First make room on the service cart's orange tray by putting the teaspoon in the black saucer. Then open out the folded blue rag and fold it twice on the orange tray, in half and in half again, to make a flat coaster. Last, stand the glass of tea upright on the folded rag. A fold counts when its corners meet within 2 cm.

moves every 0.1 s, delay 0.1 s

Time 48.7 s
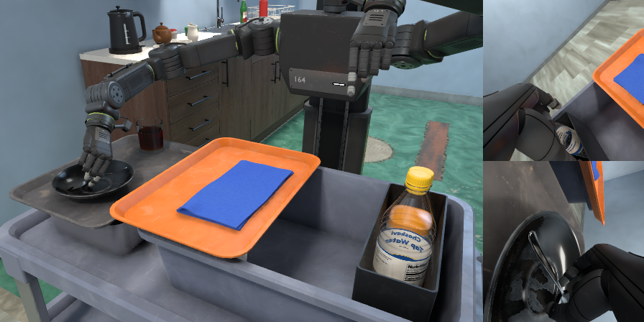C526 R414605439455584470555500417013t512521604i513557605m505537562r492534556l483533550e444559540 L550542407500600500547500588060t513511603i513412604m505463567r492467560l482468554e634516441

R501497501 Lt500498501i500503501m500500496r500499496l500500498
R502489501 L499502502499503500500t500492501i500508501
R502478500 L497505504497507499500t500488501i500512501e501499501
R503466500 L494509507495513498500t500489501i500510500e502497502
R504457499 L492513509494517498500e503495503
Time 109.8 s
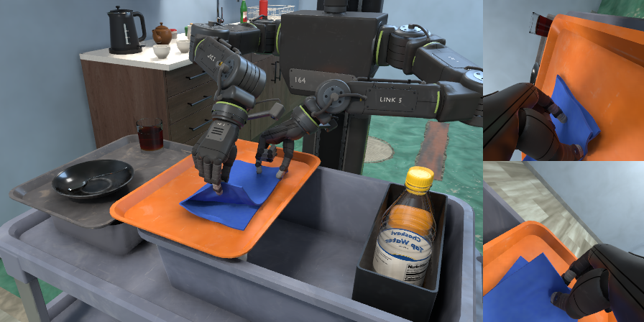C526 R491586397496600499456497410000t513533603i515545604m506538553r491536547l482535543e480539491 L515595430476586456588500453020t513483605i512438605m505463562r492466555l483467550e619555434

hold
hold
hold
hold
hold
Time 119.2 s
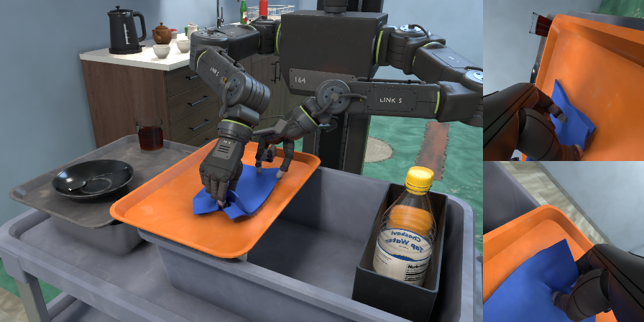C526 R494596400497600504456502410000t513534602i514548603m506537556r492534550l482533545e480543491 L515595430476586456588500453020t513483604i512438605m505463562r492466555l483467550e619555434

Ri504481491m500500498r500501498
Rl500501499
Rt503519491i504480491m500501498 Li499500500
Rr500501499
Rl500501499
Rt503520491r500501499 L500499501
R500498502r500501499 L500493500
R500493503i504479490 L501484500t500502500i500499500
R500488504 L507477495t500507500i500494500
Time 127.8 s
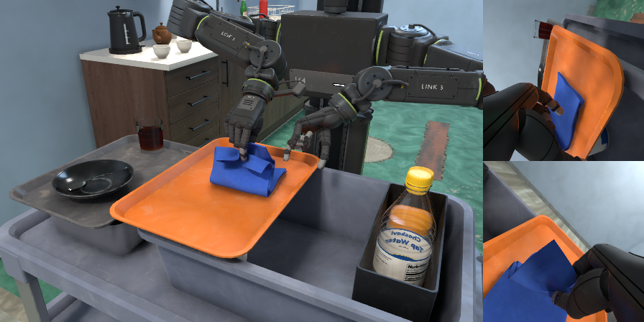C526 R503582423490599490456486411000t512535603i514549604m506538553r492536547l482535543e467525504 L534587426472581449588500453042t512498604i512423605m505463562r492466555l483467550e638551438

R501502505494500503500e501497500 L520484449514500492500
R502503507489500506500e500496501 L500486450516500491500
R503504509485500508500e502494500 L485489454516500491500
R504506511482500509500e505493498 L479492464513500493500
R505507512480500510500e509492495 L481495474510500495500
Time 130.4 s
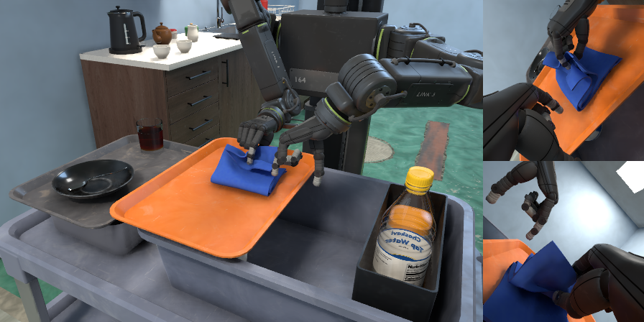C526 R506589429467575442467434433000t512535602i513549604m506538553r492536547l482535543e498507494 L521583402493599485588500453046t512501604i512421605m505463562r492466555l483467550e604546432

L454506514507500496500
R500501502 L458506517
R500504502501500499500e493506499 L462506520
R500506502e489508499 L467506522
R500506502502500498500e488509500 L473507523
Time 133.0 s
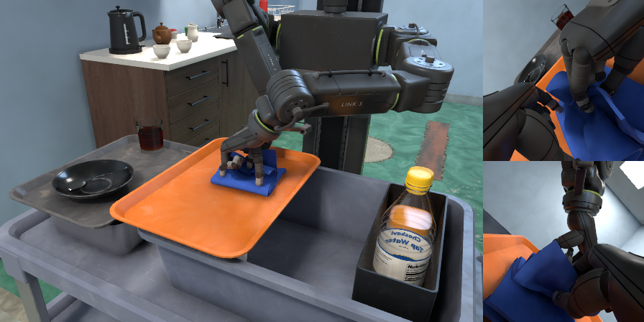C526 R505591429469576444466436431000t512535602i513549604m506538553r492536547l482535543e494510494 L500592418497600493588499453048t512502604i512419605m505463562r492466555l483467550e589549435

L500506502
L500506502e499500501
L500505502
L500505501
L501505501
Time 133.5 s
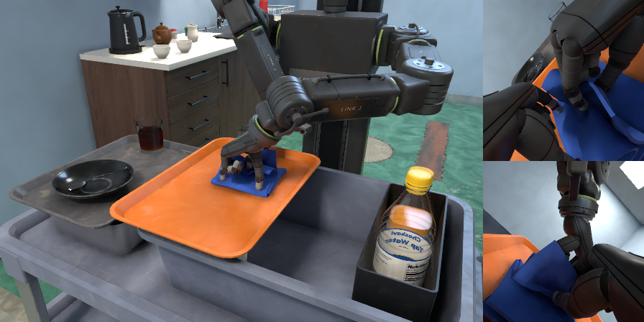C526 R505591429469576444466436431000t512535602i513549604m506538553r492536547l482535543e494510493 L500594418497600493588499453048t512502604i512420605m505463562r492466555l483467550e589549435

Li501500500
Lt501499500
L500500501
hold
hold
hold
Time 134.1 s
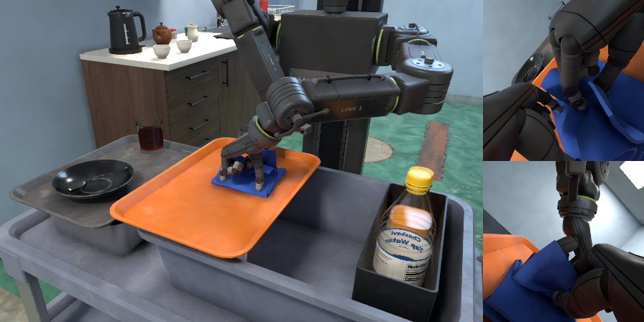C526 R506591429469576444466436431000t512535602i513549604m506538553r492536547l482535543e494510493 L500595418497600493588500453048t512502604i513419605m505463562r492466555l483467550e589550435

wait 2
R500498502501500500500 Lt501499501
R501497502502500499500t503514493i503483492m500500501r500500501l500500501e492501503
R501497502t501497500i500499499m500498503r500500503l500500503e488503503 Li501501500
R501497503502500498500t500480502i499514501m500499507r500498507l500499504e485503504 Lt501499500
R501497503503500499500t500476502i499519501m500499505r500499504l500498504e486503504
R501496503503500499500t500479501i499517501e486502505
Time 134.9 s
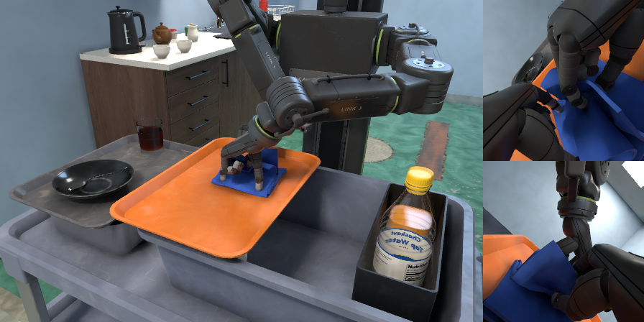C526 R506590430469578445465437430002t512529603i513552604m506536556r492535550l481535545e491510494 L500594418497600493588499453047t513502605i513420605m505463562r492466555l483467550e589549435

R501496502503500499500t500491500i500507500m499500504r500500502e486502505
R501496502503500498500l501500501e486503505 Li500500501
R501496502r500499503l501500503e487503505
R501496503503500498500l501500501e487504505
Rl500500501e487504505
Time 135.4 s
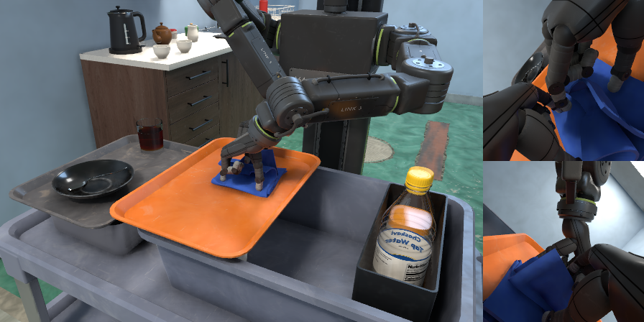C526 R506589431471581449464441427029t512510604i513568605m505536562r492534555l482533549e485511497 L500594418497600493588500453048t513502605i513420606m505463562r492466555l483467550e589549435

R501496502503500499500 Lt500496500i500503500
R501497502503499499500e490502504 Lt500490501i500509501m500500498r500500498l500500498
R501496502 Lt500484501i500515501m500500497
R500497502502500499500 Lt500489501i500511501r500500497l500500498
R500498502501500499500 Lt500496500i500503500m500500497l500500498
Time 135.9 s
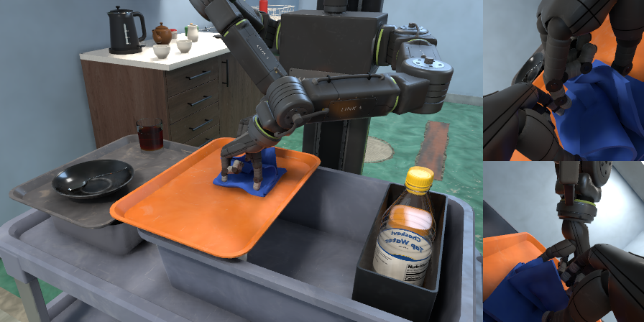C526 R507588431472583452463445425029t512510604i513568605m505536562r492533556l482533550e482511498 L500594418497600493588500453033t512492606i512429607m505463560r492466554l482467548e589549435

R500499501 Lt500502499i500498499r500500498
Lt501504499i501497499m500500497r500500498l500500498
Lt501502499i501498499l500499499
Lt500499500i500501500m500500499
Lm500500502r499500501l500500501
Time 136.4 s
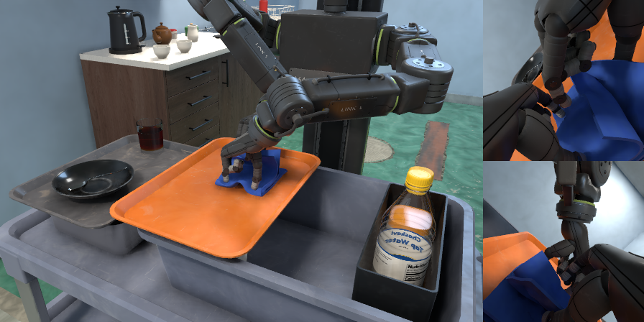C526 R507588432473584453463446425029t512510604i513568605m505536562r492533556l482533550e482511499 L500594418497600493588500453034t513492604i513428606m505463556r492466551l482466546e589549435

Li500502500
Lm500500503r500500502l500501502
Lt500499500i500501500
Lr500500502
Lm500500501l500500501
Lm500500501
L500499501
Lm500500501
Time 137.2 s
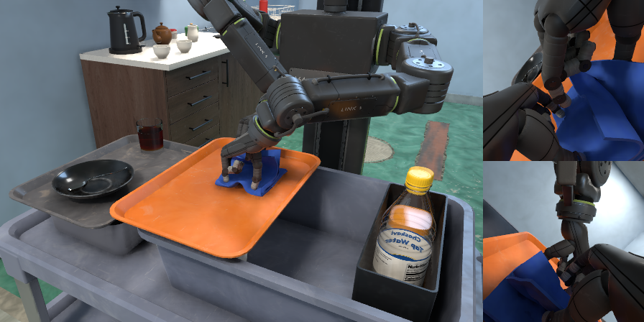C526 R507588432473584453463446425029t512510604i513568605m505536562r492533556l482533550e482511499 L500594418497600493588499453033t512492605i512429606m505463561r492466554l482467549e589549435

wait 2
R501499502505500498500t500499500i500501500 L501500501
R502499502511500495500t500494500i500507500 Lt500502500i500498500l501500501
R502498502515500492500t500491500i500510500e488496510 Lt500507500i500494500m500500501r500500501
R502499502518500491500e482501511 Lt500511500i500491500
R502499503519500490500e479506511 Lt500510500i500491500r500500501l500500501
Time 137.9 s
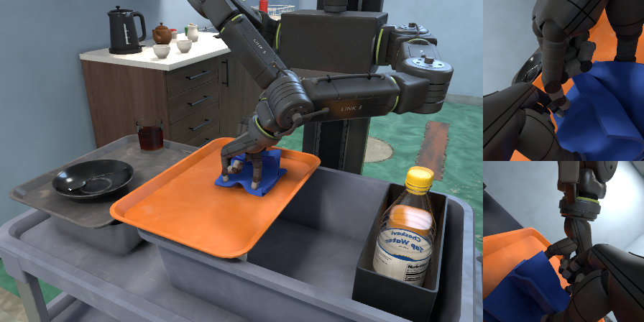C526 R507588432476589460461454420037t512505604i512574605m505536562r492533556l482533550e480509500 L500594418497600493588499453036t512494605i512426606m505463561r492466554l482467549e589549435

R502499504519500490500e480509510 Lt501507499i501494499
R502499505518500490500e484507509 Lt501505499i501496499
R503499505516499491500 Lt501501500i501498500
R504500506512499493500 Lt500493501i500505501m500500499r500500499l500500499
R504500506509500495500 Lt500490501i500509501m500500497r500500497l500500498
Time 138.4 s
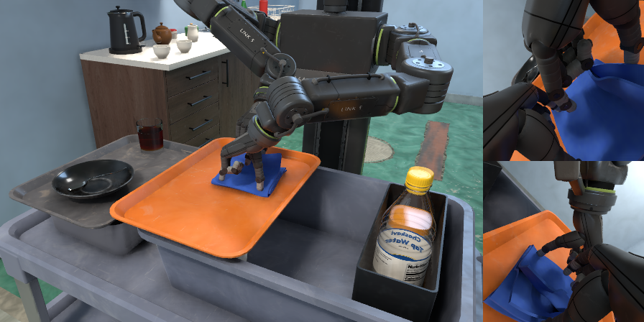C526 R508588434489598486456483412043t512501604i512578605m505536562r492533556l482533550e473511504 L500594418497600493588499453051t513504605i513417606m505463562r492466555l482467550e589549435

R503500505 Lt500488501i500512501l501500498
Li500507501m500500497r500500498l501499498
Lt500497500i500503500m500500497r500500498l501499498
Lt500501500i501500500r500500498l500500498
Lt500503499i500498499m500500498r500499498l500500498
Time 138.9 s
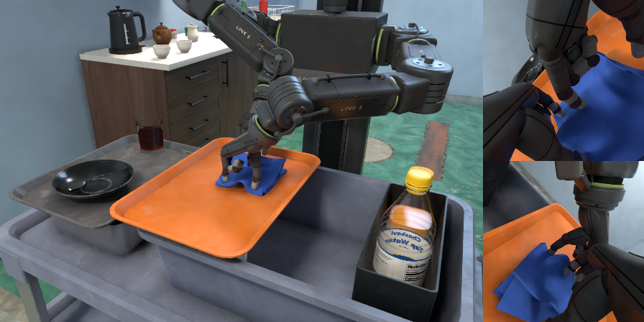C526 R509588436492599492456490411043t512501604i512578605m505536562r492533556l482533550e472511505 L500594418497600493588500453035t513493606i512426607m505463557r492466552l482466547e589549435

Lt500503499m500500499r500499499l500500499
Lt500503499i500498499m500500501r500500501l500500501
Lt500501500i501500500m500500502
Lt500499500i500501500m500500503r500500502l500500502
Lt500499500i500501500
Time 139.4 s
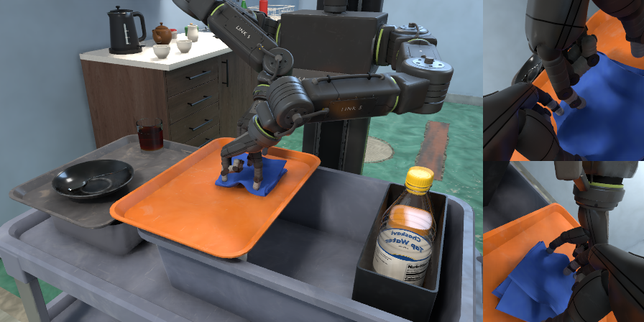C526 R509589436492599492456490411043t512501604i512578605m505536562r492533556l482533550e472511505 L500594418497600493588499453039t513496605i513425606m505463558r492466552l482467547e589549435

Lt500503500i500497500m500500502r500500502
Lt500509500i500491500m500500502l500500501
Lt500513499i500488499m500500503r500500502l501501502
Lt500511498i500491498
Lt501508498i501494498l500500501
Lr500500501l500500501
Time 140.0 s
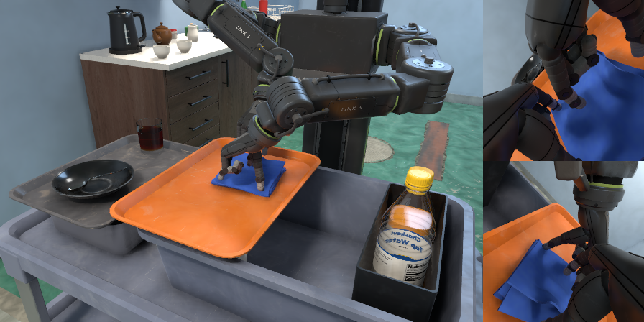C526 R509589436492599492456490411043t512501604i512578605m505536562r492533556l482533550e472511505 L500594418497600493588499453057t512508604i512413605m505463562r492466555l482467549e589549435

Lt501503499
hold
Li500497499
hold
Lt500500499
Lt500499500
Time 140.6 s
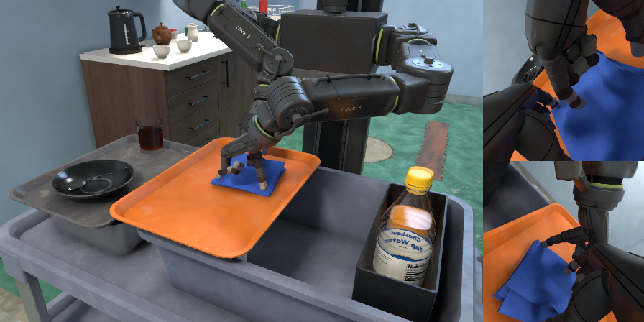C526 R509589436492599492456490411043t512501604i512578605m505536562r492533556l482533550e472511505 L500594418497600493588499453062t513512602i513410603m505463562r492466555l482467550e589549435

Lt500498500
Lt500498501
Li500501500
hold
hold
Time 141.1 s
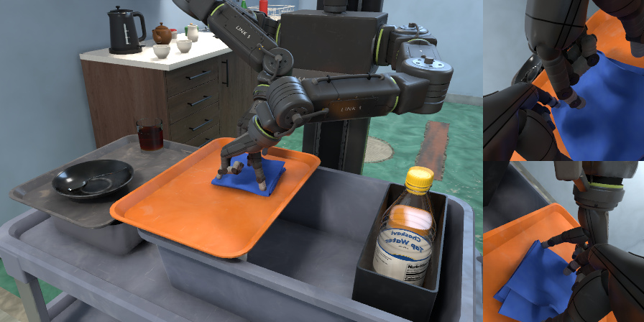C526 R509589436492599492456490411043t512501604i512578605m505536562r492533556l482533550e472511505 L500594418497600493588499453060t513510603i513410603m505463562r492466555l482467550e589549435

Li500501501
hold
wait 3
Li500501500
hold
hold
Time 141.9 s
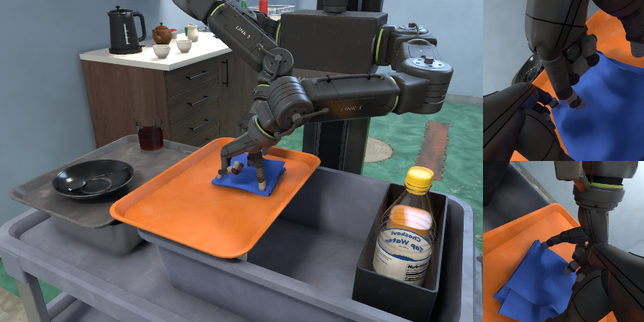C526 R509589436492599492456490411043t512501604i512578605m505536562r492533556l482533550e472511505 L500594418497600493588499453059t513510603i513412604m505463562r492466555l482467550e589549435

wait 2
Li500501500
hold
Li500501500
Li500502500
Li500503501
Li500504502
Li500505502
Li500506502
Li500505501
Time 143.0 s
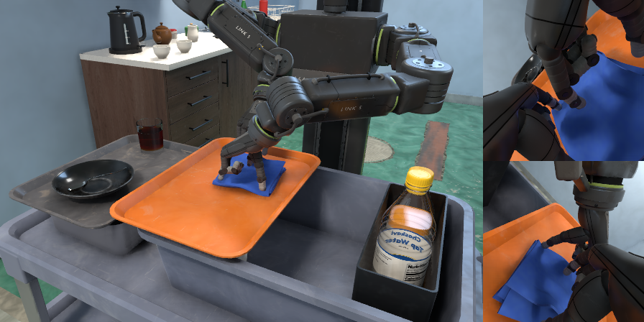C526 R509589436492599492456490411043t512501604i512578605m505536562r492533556l482533550e472511505 L500594418497600493588499453057t513510603i513416605m505463562r492466555l482467550e589549435

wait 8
Li501501500
hold
hold
hold
Li500502500
Li500502501
Li500502501
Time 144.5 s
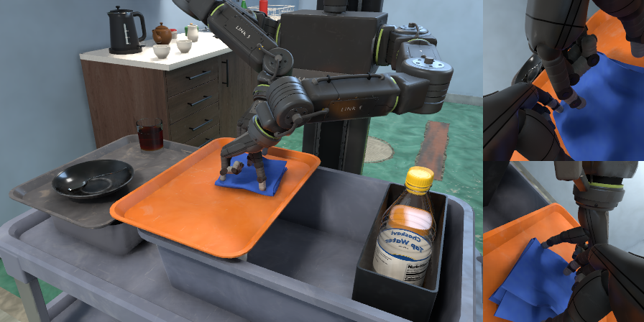C526 R509589436492599492456490411043t512501604i512578605m505536562r492533556l482533550e472511505 L500594418497600493588500453055t513510603i513420606m505463562r492466555l482467550e589549435

Li500503501
hold
Li500502500
Li501501500
hold
Li501500500
Li499500500
Li499500500
hold
hold
Li501500500
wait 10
Li500501500
hold
hold
hold
hold
hold
Li500501500
Li500502500
Li500502501
hold
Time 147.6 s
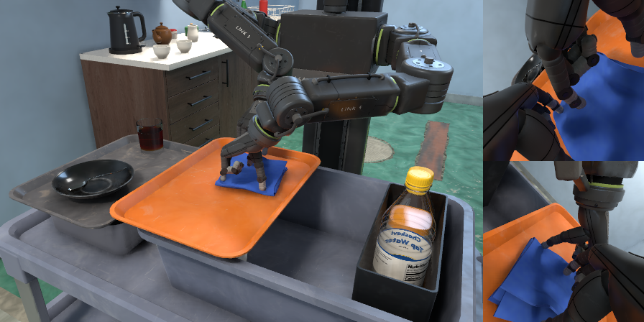C526 R509589436492599492456490411043t512501604i512578605m505536562r492533556l482533550e472511505 L500594418497600493588500453055t513510603i513420606m505463562r492466555l482467550e589549435

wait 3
Li501500500
hold
Li501499499
Li500499499
hold
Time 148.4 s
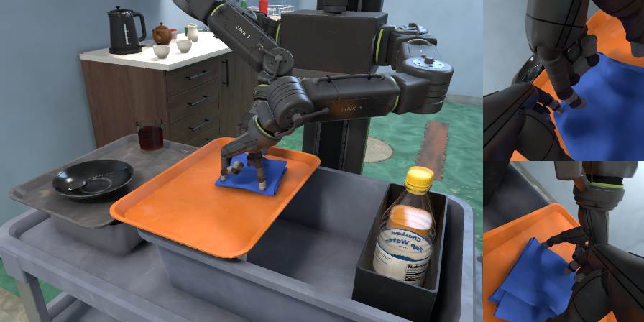C526 R509589436492599492456490411043t512501604i512578605m505536562r492533556l482533550e472511505 L500594418497600493588500453055t513510603i513420606m505463562r492466555l482467550e589549435

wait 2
Li500501501
hold
Li500502501
R499493502
R496485504t500499500i500501500
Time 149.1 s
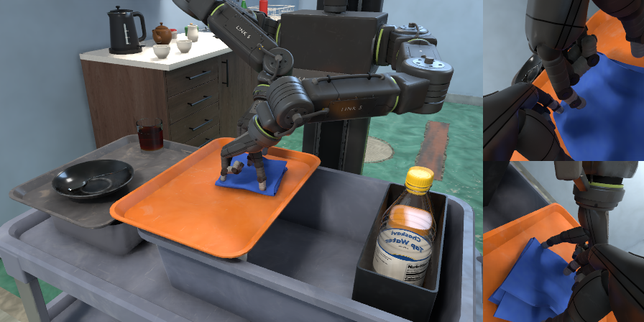C526 R509588436492599492456490411043t512501604i512578605m505536562r492533556l482533550e472511505 L500594418497600493588500453055t513510603i513421606m505463562r492466555l482467550e589549435

R487477507501498501500t500493500i500506500
R478475510502496503500t500489499i500511499 Li501500500
R465477513504493506500e482485529 L500495502i501499499
R453481516507489509500e478487535 L501489502i500499499
R444483518508487510500e473493540 L502482504
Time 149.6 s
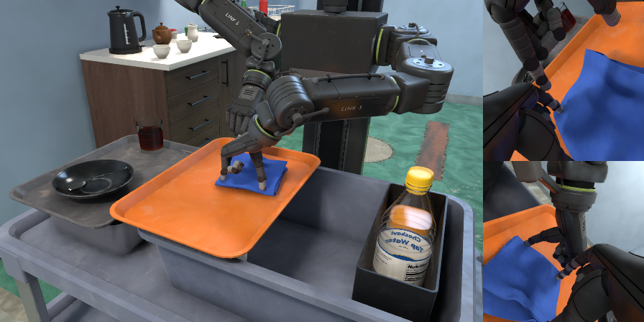C526 R499580439488599495462491408059t512490603i512588604m505536562r492533556l482533550e467506514 L500593418497600493588499453055t513510603i513420606m505463562r492466555l482467550e589549435

R440485520509486511500e468504542 L503477507i500495499
R441486520509486511500e469509541 L505477513i500493499
R444488519508487511500e471515537 L507479519
R454490516507489509500e477514531 L510485524i500497499
R464492512505491508500 L511489527
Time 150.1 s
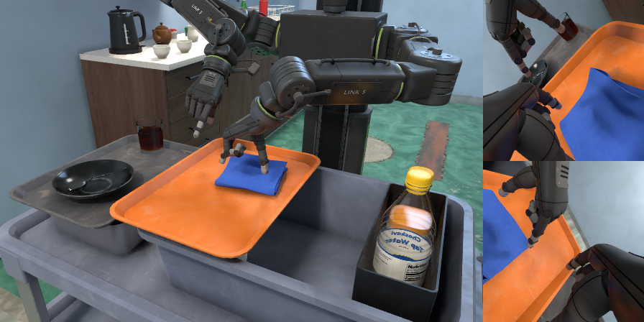C526 R477575446475597502480497402060t512490603i512589604m505536562r492533556l482533550e456507528 L501586422497600493588499453059t513510603i513413604m505463562r492466555l482467550e592545434

R477494508 L512494527497500502500
R488497505502497503500 L512497527492500505500
L513499526488500507500
R500499501 L513501525487500508500
L511502523488500508500
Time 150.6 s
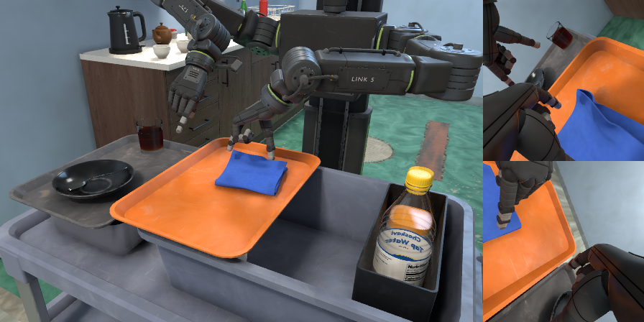C526 R469573448470595504486500401060t512490603i512589604m505536562r492533556l482533550e452510535 L506584433491598482588499453059t513509603i513412604m505463562r492466555l482467550e603542432

L509502519490500506500e516494499
L506501513494501504500
L504500508497501502500
hold
hold
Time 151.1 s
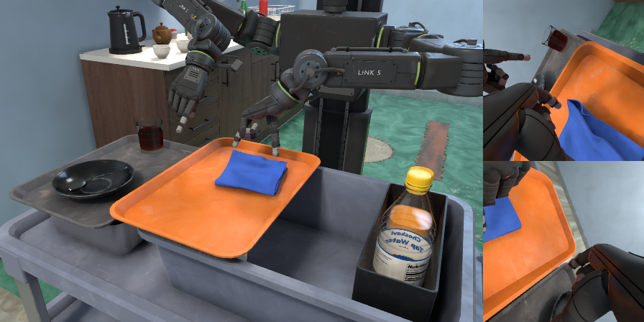C526 R469573448469595504486500401060t512490603i512589604m505536562r492533556l482533550e452510534 L508585438486595473588500453059t513509603i513412604m505463562r492466555l482467550e607541432

L501500501
hold
hold
hold
hold
R502499501
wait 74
L500499502500497501500t500492501i500509501
L500499503500494501500t500490501i500510501
L500500505500490502500t500491501i500509501
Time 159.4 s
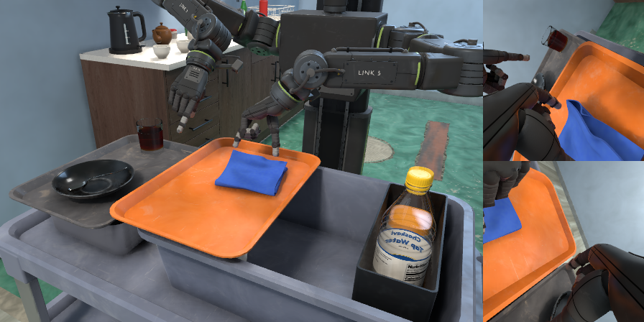C526 R470573448469595504486500401060t512490603i512589604m505536562r492533556l482533550e452510534 L508585438486595473589500454052t513505604i513418605m505463562r492466555l482467550e608541432

L499500507500487502500t499493500i499506500
L499500508500484502500t500493501i500509501l500500499
L499500509500483503500t500498500i500502500l500500499
L499500509501482503500i500499500l501500500
L498500508501482503500l500500501
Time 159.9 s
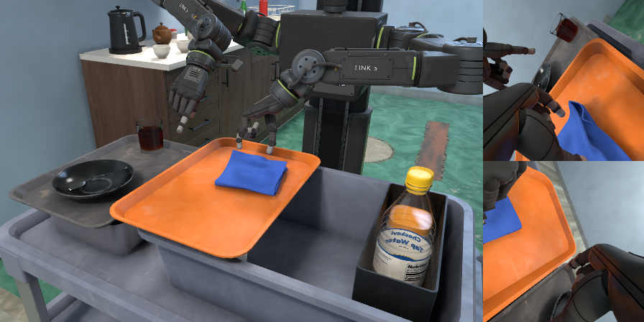C526 R470573448469595504486500401060t512490603i512589604m505536562r492533556l482533550e452510534 L507585440489595471596503472038t513496605i513427605m505463562r492466555l482467550e607540432

L498500508501484502500
L499500507500487502500
hold
L500500503500496501500t500502500i500498500
L501501501
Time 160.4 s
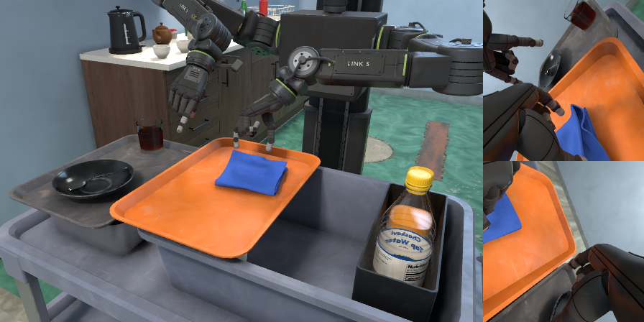C526 R470573448469595504486500401060t512490603i512589604m505536562r492533556l482533550e452510534 L506585443492595469599506490039t513497604i513425605m505463562r492466555l482467550e605541432

L501504501500499500500
L501507501
L501510501e499502500
L501512501
L501513500
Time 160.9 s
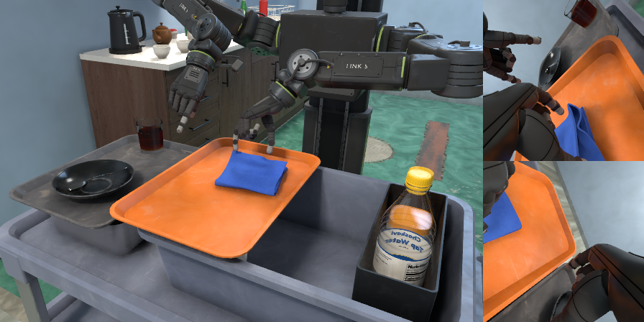C526 R470573448469595504486500401060t512490603i512589604m505536562r492533556l482533550e452510534 L506588443492595470599506491042t513498604i513424605m505463562r492466555l482467550e605542432

L501512501
L501512501
L501510501
L501508501
L501506501
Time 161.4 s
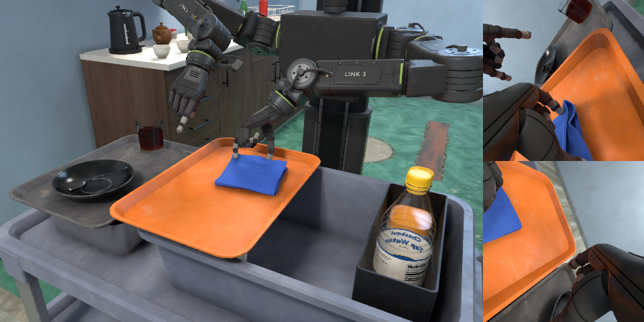C526 R470573448469595504486500401060t512490603i512589604m505536562r492533556l482533550e452510534 L506593443492595469599506491042t513498604i513424605m505463562r492466555l482467550e604544432

L500505501
hold
L501502500
hold
hold
